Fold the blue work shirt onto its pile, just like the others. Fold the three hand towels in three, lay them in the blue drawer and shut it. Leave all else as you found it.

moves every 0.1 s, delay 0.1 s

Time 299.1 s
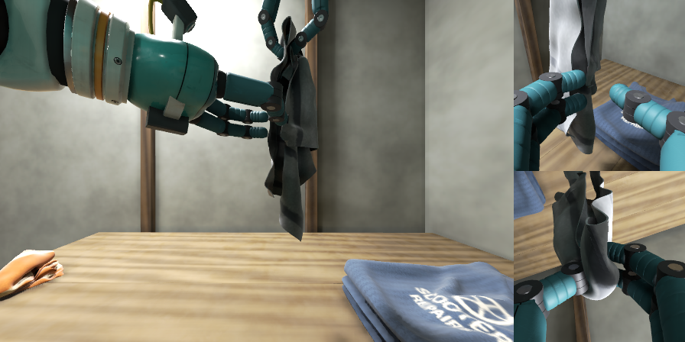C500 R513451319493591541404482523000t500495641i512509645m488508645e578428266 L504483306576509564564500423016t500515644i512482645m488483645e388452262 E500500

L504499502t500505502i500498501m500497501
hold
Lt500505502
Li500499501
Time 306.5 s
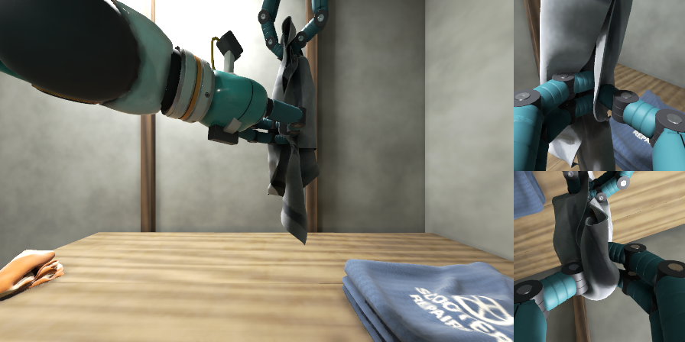C500 R513451319493591542404482523000t500495641i512509645m488508645e579428266 L512484317573509568568500427000t500507642i512491645m488492645e400452272 E500500

Lt500490496m500508497
hold
Li500510496
Lt500490495
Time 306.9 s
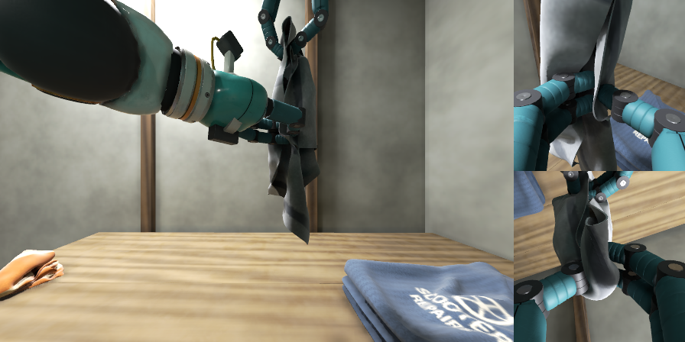C500 R513451319493591542404482523000t500495641i512509645m488508645e579428266 L512484317573509568568500427000t500506643i512491646m488492645e400452272 E500500

Lm500509496
L499499500500501500500
R503503500 L493497499498503502500
R505506500 L487494498496505505500
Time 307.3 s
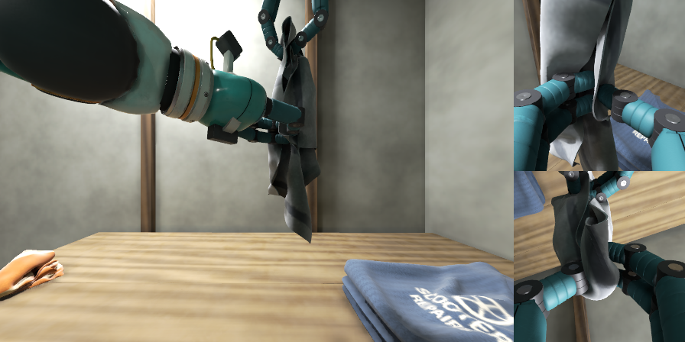C500 R513451319493591542404482523000t500495641i512509645m488508645e579428266 L512484317574509567567500426000t500506643i512491646m488492645e400452271 E500500

R507509501 L482490498494508508500e481472472
R508511501 L479487498493510509500i500510496e483465466
R508512501 L478485499492510510500t500489495e489464465
R506511502 L480485501492510511500e496465469
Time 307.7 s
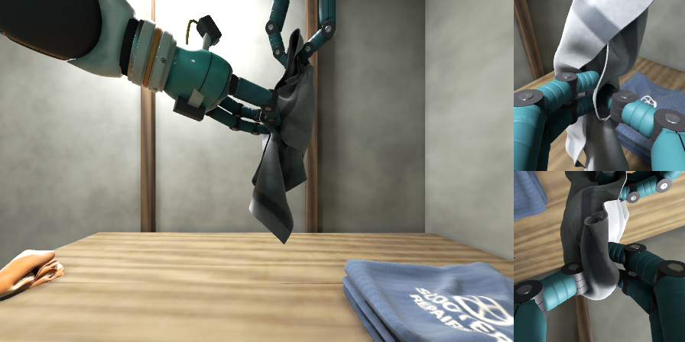C500 R516455320493591542404482523000t500495641i512509645m488508645e582430266 L504480316579524556557501418000t500506643i512493645m488492645e392441260 E500500

R505510502 L483483501493511511500
R505511502 L484485502494511511500i500508497e506473480
R504506501 L485481502495511511500e507478484
R504509500 L486485503495511512500e508486493
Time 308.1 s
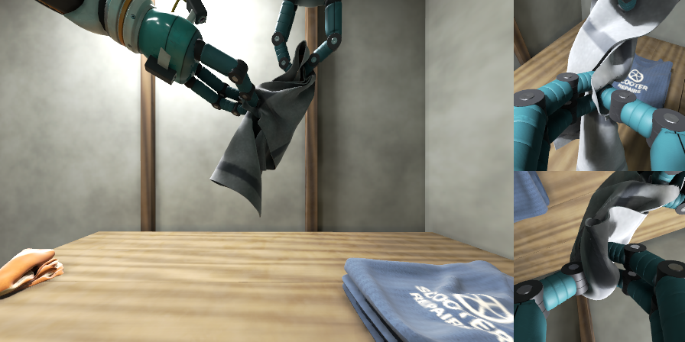C500 R518458320493591542404482523000t500495641i512509645m488508645e586432267 L497473316582539542545501411000t500505643i512494645m488492645e392427249 E500500

R503508501 L487482503495511513500e508491498
R503511502 L488486504495510512500e508495504
R502508502 L491489504496507509500m500509497e508496504
R500500500 L495488501498505506500i500509496
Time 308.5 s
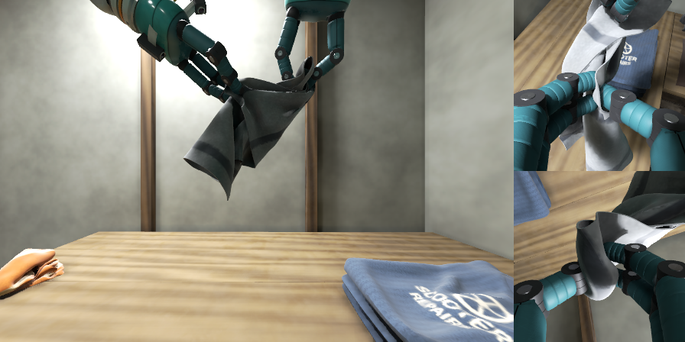C500 R519463321493591542404482523000t500495641i512510645m488508645e588434268 L490466317578558524529501404000t500505643i512494645m488492645e395424248 E500500

Lt500490495
Lt500489495
L499499500m500509496
hold
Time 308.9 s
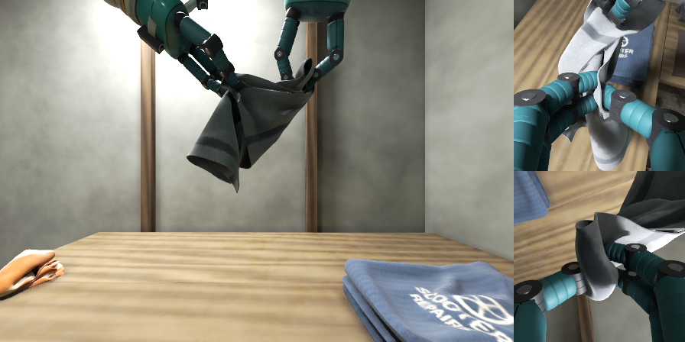C500 R519464321493591542404482522000t500495641i512510645m488508645e588434267 L490465317576562520526500403000t500505643i512494645m488493645e398422248 E500500

Li500509496m500510496
hold
hold
Lt500488494
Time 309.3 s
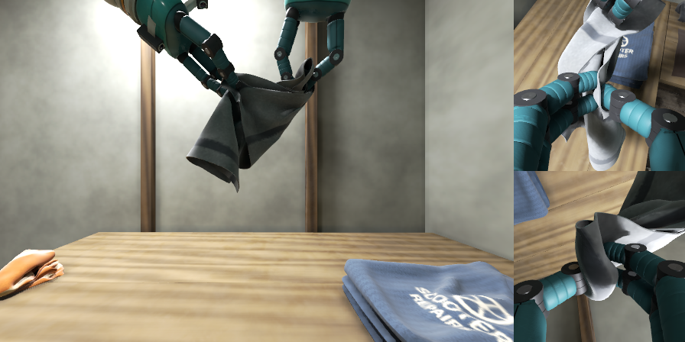C500 R519464321493591542404482522000t500495641i512510645m488508645e588434267 L490465317576562520526500403000t500505643i512494646m488493645e398422248 E500500

Li500510495
hold
hold
hold
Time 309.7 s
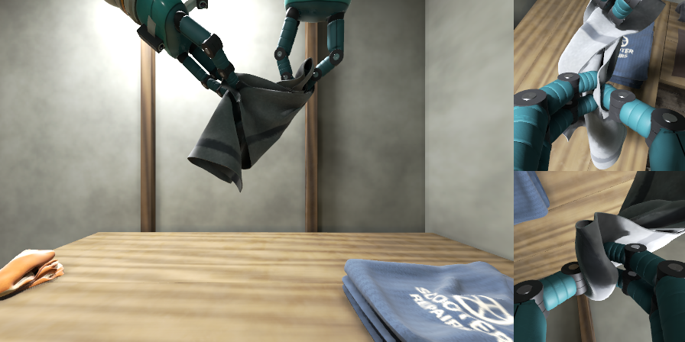C500 R519464321493591542404482522000t500495641i512510645m488508645e588434267 L490465317576562520526500403000t500505644i512494646m488493646e398422248 E500500

hold
hold
hold
hold
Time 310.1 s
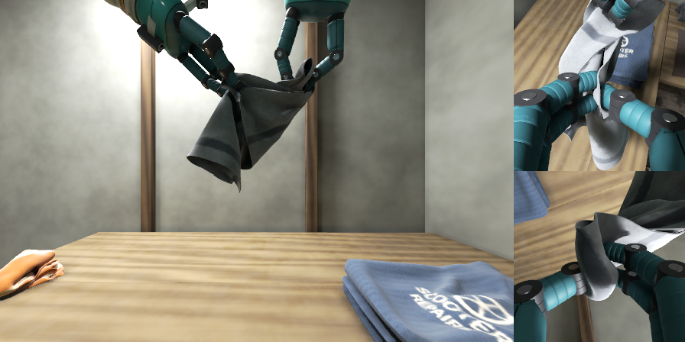C500 R519464321493591542404482522000t500495641i512510645m488508645e588434267 L490465317576562521526500403000t500505644i512494646m488493646e398422248 E500500

hold
hold
hold
Lt500492496i500507497m500508497
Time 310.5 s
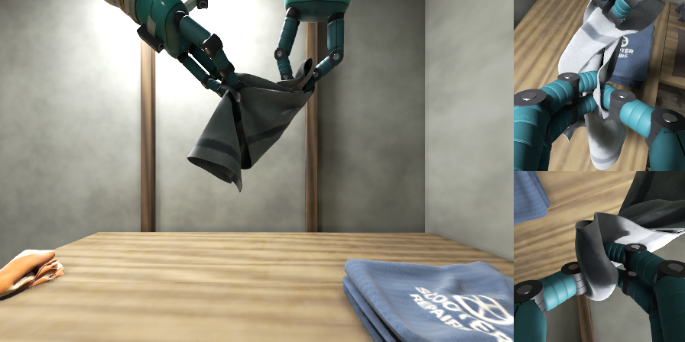C500 R519464321493591542404482522000t500495641i512510645m488508645e588434267 L490465317576562521526500403000t500505644i512494646m488493646e398422248 E500500

Lt500495498i500505498m500506498
Lt500496499i500503499m500504499
Lt500497499i500503499m500503499
L499499500t500498499i500502499
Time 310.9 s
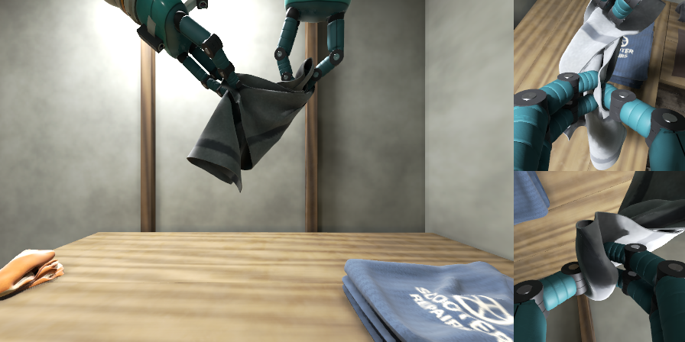C500 R519464321493591542404482523000t500495641i512510645m488508645e588434267 L489465317576562521526500403000t500506644i512493646m488492646e398422248 E500500

L498499500t500498499m500502499
L498498500i500502499
L498498499t500498500
Li500501500m500501500
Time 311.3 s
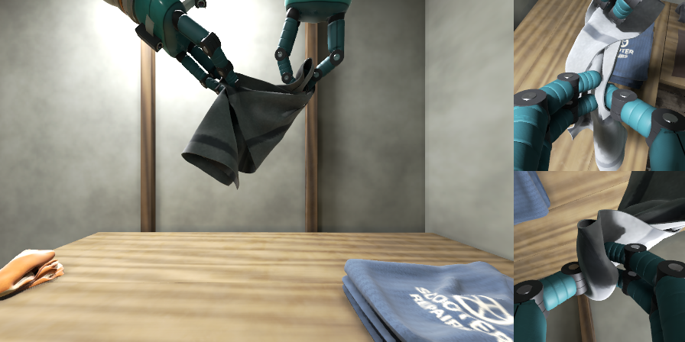C500 R519464321493591542404482523000t500495641i512509645m488508645e588434267 L489464317576561521526500403000t500507645i512493646m488493646e397422248 E500500

Lt500498499
hold
Lt500498499m500502500
hold
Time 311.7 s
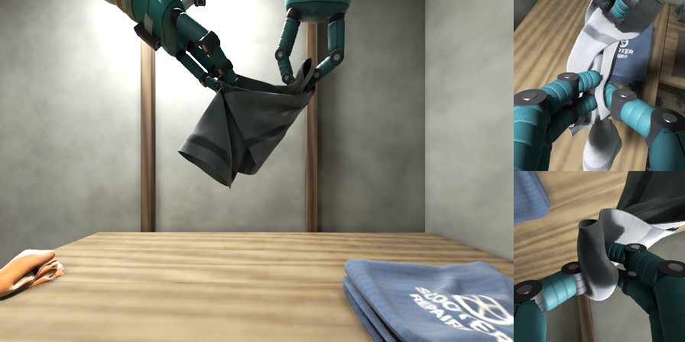C500 R519464321493591542404482523000t500495641i512509645m488508645e588434267 L489464317576561521526500403000t500507645i512493647m488492646e397422248 E500500

hold
hold
hold
hold
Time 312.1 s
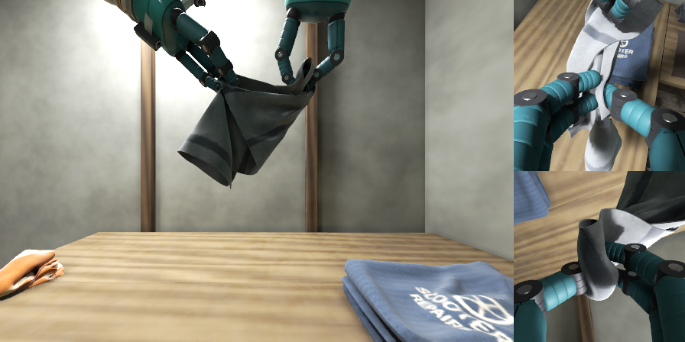C500 R519464321493591542404482523000t500495641i512509645m488508645e588434267 L489464317576561521526500403000t500507645i512493647m488493647e397422248 E500500

hold
hold
hold
hold
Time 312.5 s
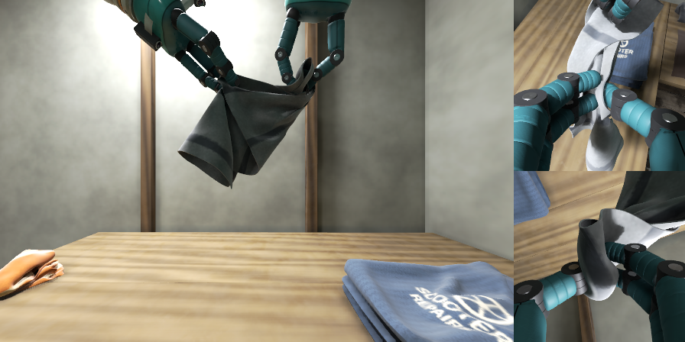C500 R519464321493591542404482523000t500495641i512509645m488508645e588434267 L489464317576561521526500403000t500507645i512493647m488493647e397422248 E500500

hold
hold
hold
hold
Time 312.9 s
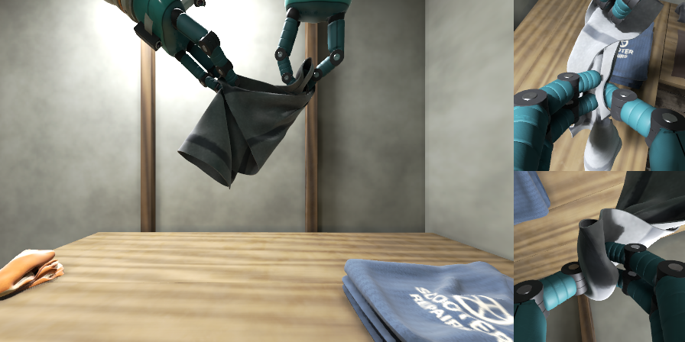C500 R519464321493591542404482523000t500495641i512509645m488508645e588434267 L489464317576561521526500403000t500507645i512493647m488493647e397422248 E500500

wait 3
L501501500
Lt500494498i500504498m500504498
Lt500489495i500508496m500508496
L500500500t500484492i500512494m500512494
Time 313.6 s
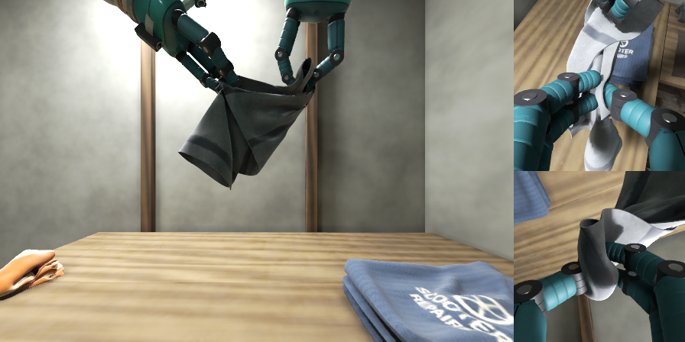C500 R519464321493591542404482523000t500495641i512509645m488508645e588434267 L489464317576561521526500403000t500507645i512493647m488493647e397423248 E500500

hold
hold
Rt500519489i500480490m500483491
Rt500507496i500491495m500493496
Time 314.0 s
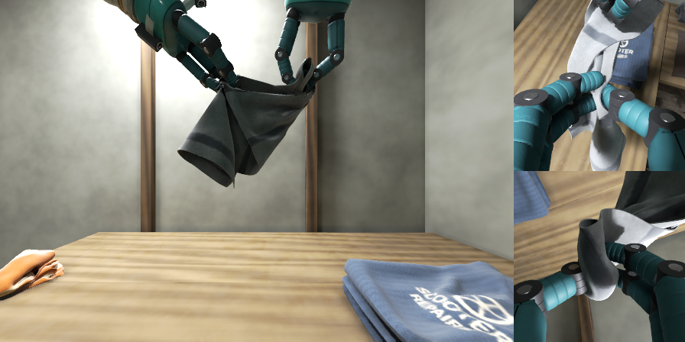C500 R519464321493591542404482523000t500495641i512509645m488508645e588434267 L489464317576561521526500403000t500505645i512496645m488493646e397423248 E500500

Rt500491503i500505500m500507501
Rt500484504i500511501m500512502
Rt500483504i500512502m500513502
Rt500485503i500509502m500511502
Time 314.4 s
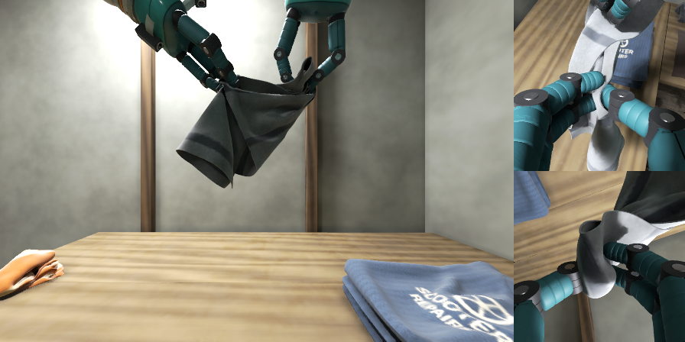C500 R519464321493591542404482523007t500488643i512513645m488513645e588434267 L489464317576561521526500403000t500505645i512496645m488493646e397423248 E500500

Ri500503501m500504501
Rt500499500
Rt500495500i500508500m500507500
Rt500494500i500510500m500509500
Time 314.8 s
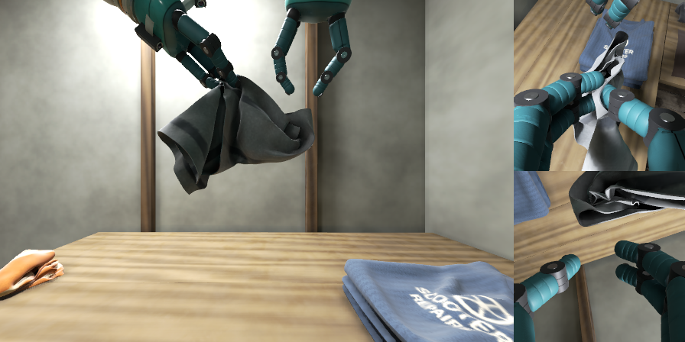C500 R519464321493591542404482523030t500474646i512521647m488522647e588434267 L489464317576561521526500403000t500505645i512496645m488493646e397423248 E500500

Rt500494500
hold
hold
hold
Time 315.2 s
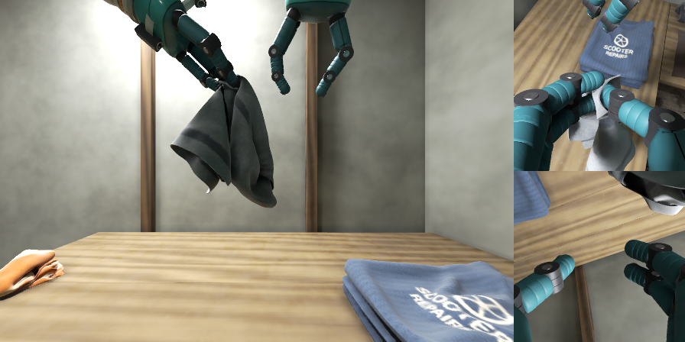C500 R519464321493591542404482523044t500469646i512530647m488530647e588434267 L489464317576561521526500403000t500505645i512496645m488493646e397423248 E500500

Rt500494500i500505500m500505500
hold
hold
hold
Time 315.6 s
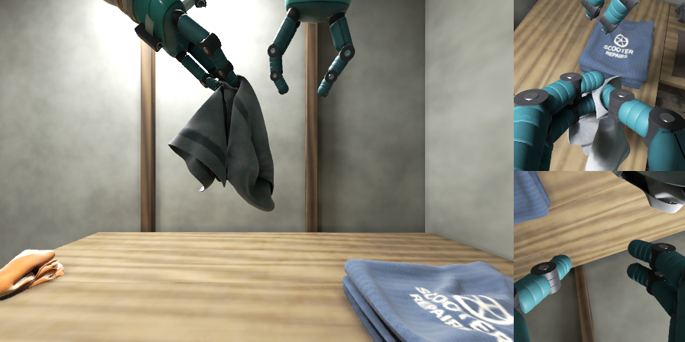C500 R519464321493591542404482523051t500465646i512534647m488534647e588434267 L489464317576561521526500403000t500505645i512496645m488493646e397423248 E500500

hold
hold
hold
hold
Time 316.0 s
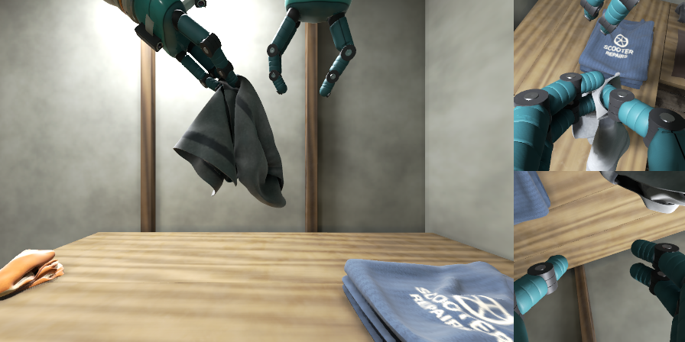C500 R519464321493591542404482523055t500463646i512535647m488535647e588434267 L489464317576561521526500403000t500505645i512496645m488493646e397423248 E500500

hold
hold
R501500500
hold
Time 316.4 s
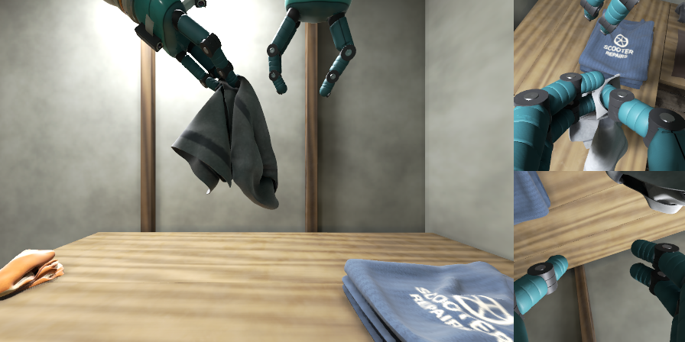C500 R519464321493591542404482523055t500463646i512535647m488535647e588434267 L489464317576561521526500403000t500505645i512496645m488493646e397423248 E500500

hold
hold
R502497500 L500498501500502504500
R504493499 L499496501501503508500
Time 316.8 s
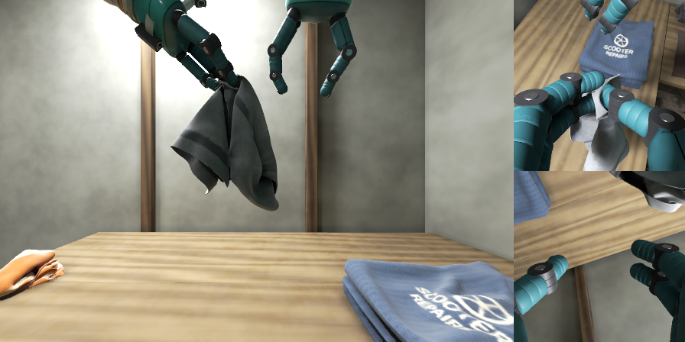C500 R519464321493591542404482523055t500463646i512535647m488535647e588434267 L489464317576561521526500403000t500505645i512496645m488493646e397423248 E500500

R506490499 L500494500502504512500
R507489499 L500493500503505514500e516491504
R508489499 L500492501503506515500
R509491499 L500493501502505516500
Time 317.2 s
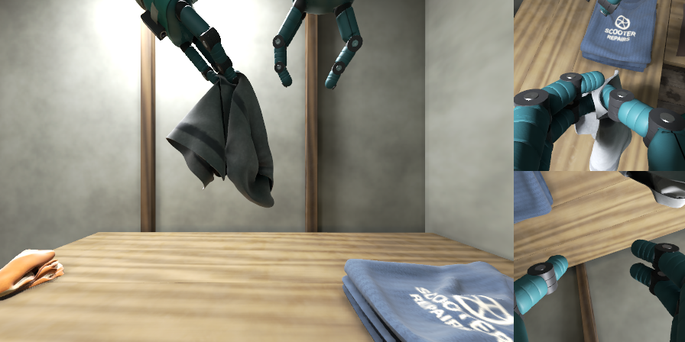C500 R522460321493591542404482523055t500463646i512535647m488535647e589433266 L489462317566573518519507402000t500505645i512496645m488493646e403419249 E500500

R510495499 L500494501502505516500
R512496498499501501500t500501500 L501494501503505516500
R512497498498506504500 L501494500503503516500
R512499498497511508500i500499500m500499500 L501494499502501516500i500509496e522492502
